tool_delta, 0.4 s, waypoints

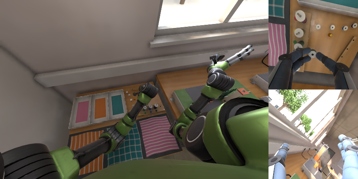R 550 304 461, 69 -36 62, 22 -72 -66, 126, tips 0 -75 146, 12 74 147, -12 74 147. L 68 657 365, 0 100 1, -29 -1 96, 11, tips 0 15 144, 12 -14 146, -12 -12 145. Base. Head -10 55. Camera 791, 0 82 57, 100 0 0

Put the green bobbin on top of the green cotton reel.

R500500500t500500500i500500500m500500500 L494459500501500513489t500496499i500503499m500503499 B500500500
